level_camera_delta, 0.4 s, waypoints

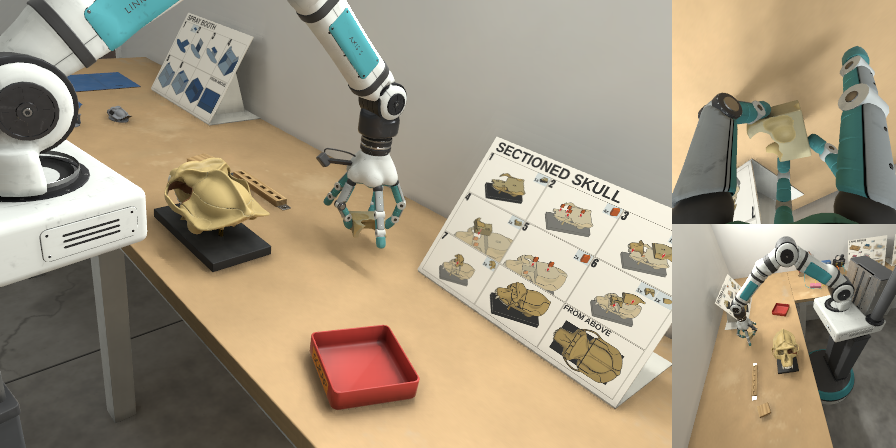R 118 515 1020, 1 100 0, 85 -1 52, 66, tips 0 -39 146, 96 -31 142, 23 32 146, -27 37 147, -100 -32 140. Base. Camera 1461, 5 46 88, 99 -11 0

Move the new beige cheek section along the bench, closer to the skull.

R488502439500553500485t499512497i500500500m491497498r513486494l500500500 B500500500
